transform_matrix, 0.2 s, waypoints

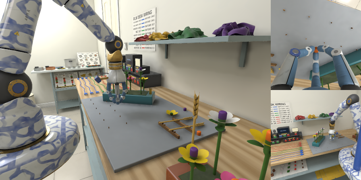R 416 115 76, 0 -1 -100, 25 97 -1, 9, tips 0 -12 146, 12 7 146, -11 6 146. Base. Camera 222 -549 323, 38 88 -28, 92 -40 -3
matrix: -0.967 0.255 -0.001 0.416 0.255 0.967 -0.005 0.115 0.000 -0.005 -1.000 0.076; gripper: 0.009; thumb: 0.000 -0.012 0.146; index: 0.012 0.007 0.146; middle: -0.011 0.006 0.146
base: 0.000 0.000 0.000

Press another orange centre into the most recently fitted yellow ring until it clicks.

matrix: -0.986 0.164 -0.009 0.421 0.164 0.986 -0.003 0.130 0.008 -0.004 -1.000 0.124; gripper: 0.000; thumb: 0.000 -0.005 0.142; index: 0.003 0.002 0.141; middle: -0.002 0.001 0.140
